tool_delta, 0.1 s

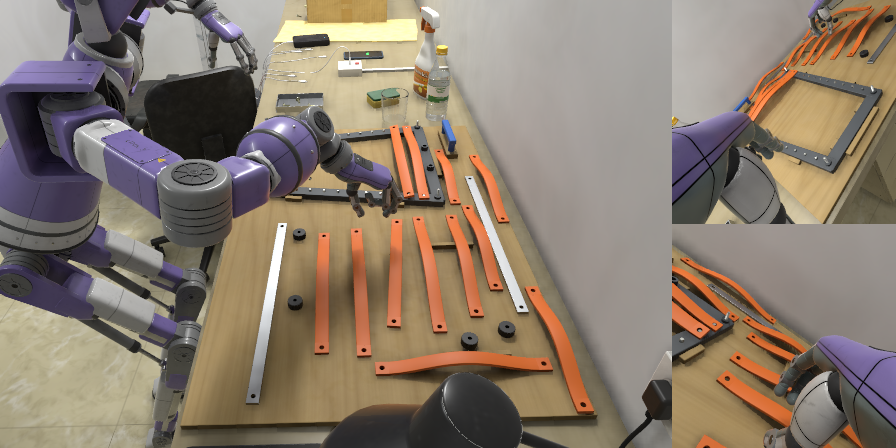R 57 605 836, 7 100 1, 100 -7 2, 35, tips 15 22 124, 24 72 125, 6 72 125, -10 40 66. L -297 494 1346, 0 100 0, -90 0 43, 96, tips 15 12 123, 21 -106 124, 4 -106 125, -13 -107 122. Base. Camera 1479, -2 61 79, 100 3 0

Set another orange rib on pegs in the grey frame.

R443486498504499501501t500500500i500500500r500499499 L500500500500500500500
